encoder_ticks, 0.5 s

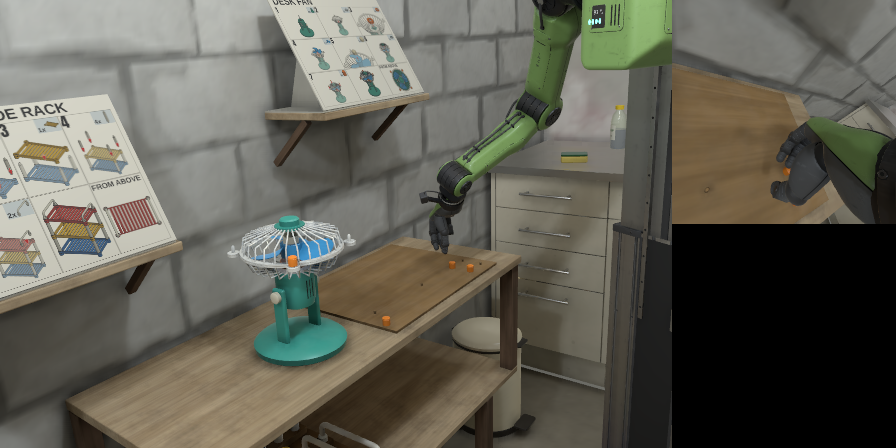R joints -27 32 92 -79 117, 194 -452 91, -2 7 -100, -27 -96 -6, 27, tips 15 26 124, 24 68 125, 6 68 125, -10 40 66. Torso joints 942. Base. Camera 1036 850 613, -37 -89 -27, -91 40 -7
1737,2417,3099,1148,3374,27,15,26,124,24,68,125,6,68,125,-10,40,66,942,0,0,2048

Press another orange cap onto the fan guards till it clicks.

1720,2420,3013,1145,3551,27,15,26,124,24,68,125,6,68,125,-10,41,66,942,0,0,2048
